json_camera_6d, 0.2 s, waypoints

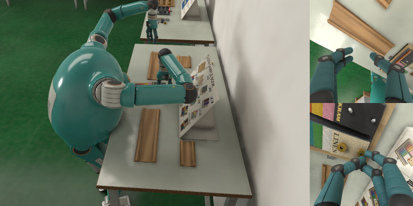R 53 -70 1497, 0 77 63, 95 -21 25, 0, tips 0 2 139, 12 14 147, -12 -15 138. L -16 -417 1704, -1 77 64, 44 58 -69, 40, tips 0 29 145, 12 -28 146, -12 -28 146. Base. Camera 1813, 1 -77 -64
{"right": {"position": [0.053, -0.070, 1.497], "rotation": [-0.324, -0.599, 0.732, 0.946, -0.205, 0.250], "gripper": 0.000, "thumb": [0.000, 0.002, 0.139], "index": [0.012, 0.014, 0.147], "middle": [-0.012, -0.015, 0.138]}, "left": {"position": [-0.016, -0.417, 1.704], "rotation": [0.895, -0.274, 0.351, 0.445, 0.575, -0.686], "gripper": 0.040, "thumb": [0.000, 0.029, 0.145], "index": [0.012, -0.028, 0.146], "middle": [-0.012, -0.028, 0.146]}, "base": [0.000, 0.000, 0.000]}

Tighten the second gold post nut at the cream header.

{"right": {"position": [0.051, -0.072, 1.501], "rotation": [-0.329, -0.603, 0.727, 0.944, -0.208, 0.255], "gripper": 0.000, "thumb": [0.000, -0.004, 0.140], "index": [0.012, 0.018, 0.146], "middle": [-0.012, -0.008, 0.139]}, "left": {"position": [-0.016, -0.417, 1.705], "rotation": [0.895, -0.274, 0.351, 0.445, 0.574, -0.687], "gripper": 0.040, "thumb": [0.000, 0.029, 0.146], "index": [0.012, -0.027, 0.146], "middle": [-0.012, -0.028, 0.146]}, "base": [0.000, 0.000, 0.000]}
